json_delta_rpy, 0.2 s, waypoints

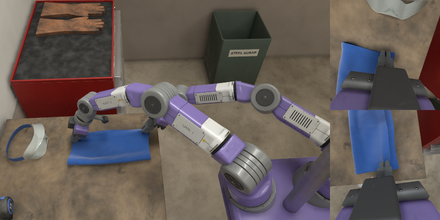R 365 444 957, -3 58 -81, 100 5 0, 3. L 360 736 925, -1 41 -91, 100 5 0, 3. Camera -391 485 1974, 64 -10 -76, -10 -99 5

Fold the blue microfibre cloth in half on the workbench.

{"right": {"position": {"x": 0.1, "y": 0.2, "z": 0.1}, "grip": 0.03}, "left": {"position": {"x": 0.1, "y": 0.1, "z": 13.0}, "rotation": {"roll": -0.3, "pitch": 0.5, "yaw": 0.4}, "grip": 0.01}}
